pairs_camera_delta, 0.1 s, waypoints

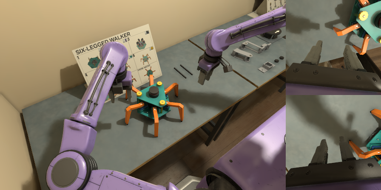R 286 -73 831, 2 64 77, -76 51 -41, 32. L -85 13 700, 2 65 76, 100 -5 2, 56. Base. Camera 745, -2 -64 -77

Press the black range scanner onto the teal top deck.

done
